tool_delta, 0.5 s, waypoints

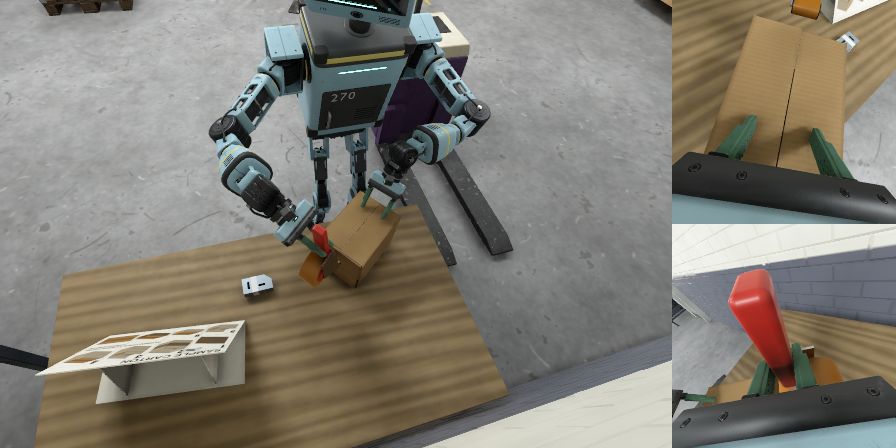R 13 732 390, 76 47 -45, -56 14 -82, 22. L 179 911 638, -36 80 -49, -80 0 59, 72. Base. Camera 1115, 5 84 53, 100 -5 0

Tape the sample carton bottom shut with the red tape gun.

R501501500500500500478 L485499521500498500499 B500500500
